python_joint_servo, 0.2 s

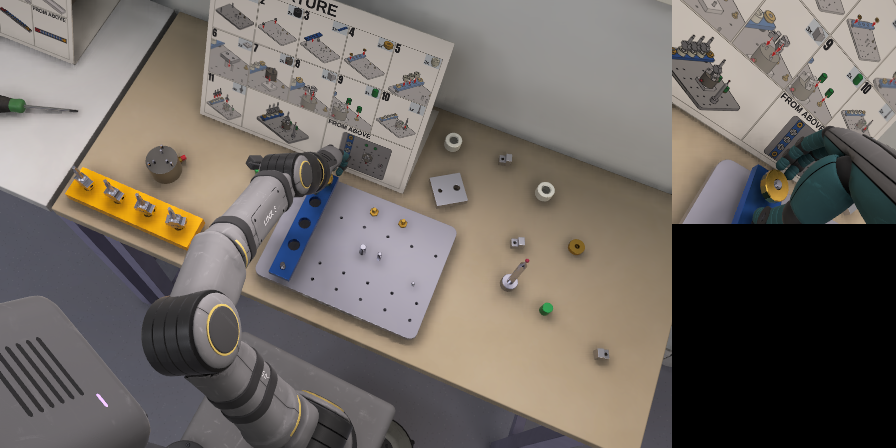R joints -90 32 -69 115 10 25 37, 468 177 60, -2 0 -100, 97 -23 -1, 40, tips 13 13 105, 18 66 105, 3 66 106. Torso joints 505. Base. Camera 9 -63 1126, 34 16 -93, 44 -90 1
arm.servo_j([-1.577, 0.552, -1.197, 2.012, 0.180, 0.433, 0.645])
arm.gripper.move(0.040)
arm.move_thumb(0.013, 0.013, 0.105)
arm.move_index(0.018, 0.066, 0.105)
arm.move_middle(0.003, 0.066, 0.106)
torso.move(0.505)
base.move(0.000, 0.000, 0.000)

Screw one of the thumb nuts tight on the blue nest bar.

arm.servo_j([-1.121, 0.256, -0.753, 2.088, 0.240, 0.242, -0.006])
arm.gripper.move(0.041)
arm.move_middle(0.003, 0.065, 0.105)
